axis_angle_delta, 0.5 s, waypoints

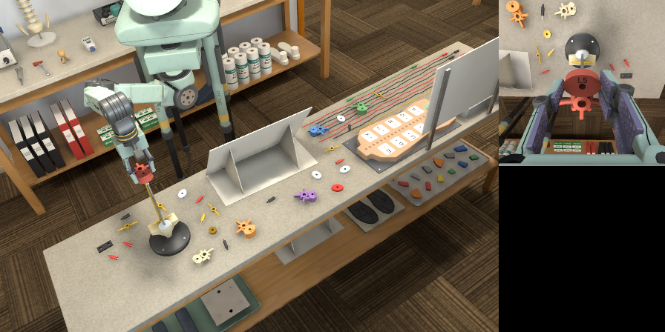R 740 -58 1121, 0 0 -100, 50 -86 0, 49. Base. Camera 1672 338 2039, -70 -5 -71, 4 99 -11

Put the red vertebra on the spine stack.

position: -0.7 -0.4 -10.8; rotation: 0.48 -0.88 0.01 33.4; gripper: 4.5
base: 0.0 0.0 0.0
